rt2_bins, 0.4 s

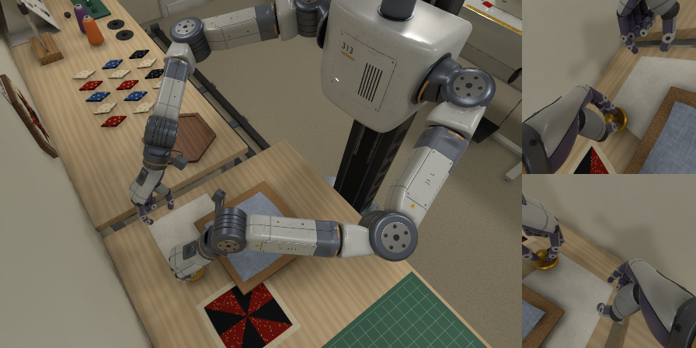R 672 -153 57, -4 24 -97, 100 2 -4, 30, tips 15 16 124, 15 78 125, 6 44 75, -10 40 66, -21 39 60. L 689 14 37, 0 0 -100, -82 57 0, 11, tips 16 -32 124, 25 -56 125, 6 -61 125, -10 -43 56, -22 -42 51. Base. Camera 776 359 859, -39 -44 -81, -75 67 0

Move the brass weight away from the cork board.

0 128 128 128 128 128 128 176 128 128 128 128 128 128 128 128 128 128 128 128 128 128 128 127 129 145 128 128 128 255 128 128 128 128 129 128 127 130 127 128 128 128 128 128 128 128 128 128
